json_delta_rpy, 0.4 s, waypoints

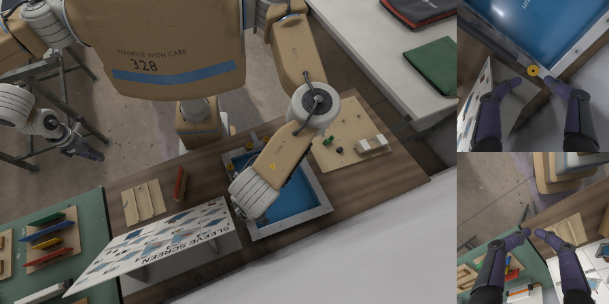R 260 -312 161, 0 0 -100, 20 98 0, 4, tips 0 -11 146, 0 10 146. L 460 195 111, 0 0 -100, 52 85 0, 37, tips 0 27 146, 0 -27 147. Base. Camera 570 178 836, -41 -5 -91, 3 100 -7

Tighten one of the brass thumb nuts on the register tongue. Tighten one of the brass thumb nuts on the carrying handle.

{"right": {"position": {"x": -0.1, "y": -0.7, "z": -0.2}, "index": {"index_x": 0.0, "index_y": 0.3, "index_z": 0.1}}, "left": {"position": {"x": -0.1, "y": -0.4, "z": 0.1}, "thumb": {"thumb_x": 0.0, "thumb_y": -0.2, "thumb_z": 0.0}, "index": {"index_x": 0.0, "index_y": -0.2, "index_z": -0.1}}, "base": {"forward": 0.0, "left": 1.7, "turn_left": 4.1}}
